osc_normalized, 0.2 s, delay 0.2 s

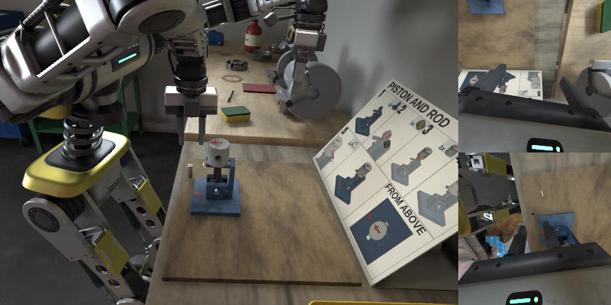R 258 -7 129, 0 0 -100, 94 33 0, 34. L 479 141 254, 0 0 -100, 0 100 0, 110. Base. Camera 446 -571 471, -14 83 -53, 98 21 7

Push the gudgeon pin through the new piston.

[-0.007, 0.004, -0.070, 0.000, 0.000, 0.000, 0.39, 0.000, 0.000, 0.000, 0.000, 0.000, 0.000, -1.00, 0.000, 0.000, 0.000]
